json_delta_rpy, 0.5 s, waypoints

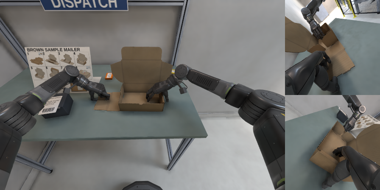R 553 -99 15, 5 2 -100, 4 100 2, 96, tips 15 -12 123, 21 105 124, 4 106 125, -13 106 121, -28 104 102. L 566 243 0, 0 -10 -99, 2 99 -10, 31, tips 16 -14 107, 16 -78 108, 6 -44 74, -10 -40 66, -22 -39 60. Base. Head -1 42. Camera 92 1 509, 72 -1 -70, -1 -100 0

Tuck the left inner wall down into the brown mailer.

{"right": {"position": {"x": -1.2, "y": -2.7, "z": -14.9}, "rotation": {"roll": -2.9, "pitch": 0.9, "yaw": 0.0}, "thumb": {"thumb_x": 0.5, "thumb_y": 0.2, "thumb_z": -0.5}, "index": {"index_x": 0.0, "index_y": 0.9, "index_z": -0.2}, "middle": {"middle_x": -0.4, "middle_y": 1.0, "middle_z": 2.0}, "ring": {"ring_x": 0.1, "ring_y": 0.2, "ring_z": -0.1}, "little": {"little_x": -0.1, "little_y": 0.2, "little_z": 0.0}}, "left": {"position": {"x": 0.1, "y": -9.9, "z": 24.2}, "rotation": {"roll": -0.4, "pitch": 0.2, "yaw": -0.3}, "grip": 0.17, "thumb": {"thumb_x": -0.6, "thumb_y": -5.4, "thumb_z": -2.4}, "index": {"index_x": 0.0, "index_y": 0.5, "index_z": -0.5}, "middle": {"middle_x": 0.0, "middle_y": 0.0, "middle_z": 0.3}, "ring": {"ring_x": 0.0, "ring_y": 0.0, "ring_z": 0.1}, "little": {"little_x": 0.1, "little_y": 0.1, "little_z": 0.2}}, "head": {"pan": -0.1, "tilt": 0.0}}
